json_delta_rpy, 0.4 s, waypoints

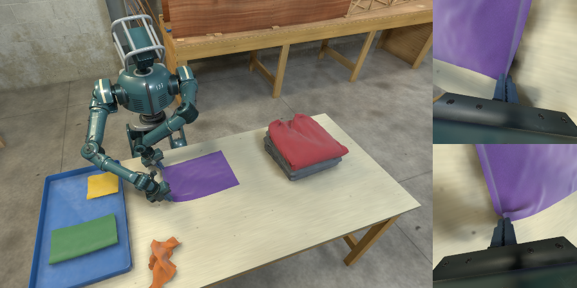R 544 -20 828, -3 48 -88, 0 88 48, 2. L 324 -21 824, 4 37 -93, 0 -93 -37, 2. Base. Camera 1320 -39 1938, -68 23 -70, 32 95 0

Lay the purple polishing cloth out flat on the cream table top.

{"right": {"position": {"x": 11.1, "y": -0.9, "z": 0.6}, "rotation": {"roll": -0.5, "pitch": -1.1, "yaw": -0.8}, "grip": 0.00}, "left": {"position": {"x": -0.4, "y": 0.0, "z": 0.0}, "rotation": {"roll": 0.0, "pitch": 0.1, "yaw": 0.0}, "grip": 0.01}, "base": {"forward": 0.0, "left": 0.3, "turn_left": 0.0}}
